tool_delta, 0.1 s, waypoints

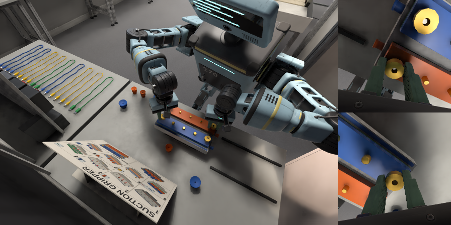R -8 594 398, -2 100 0, -93 -2 -36, 25. L 225 616 363, 1 100 1, -97 0 23, 27. Base. Camera 729, 3 82 58, 100 -3 0

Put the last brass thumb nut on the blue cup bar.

R498500501500500501491 L500500501500501500489 B500500500
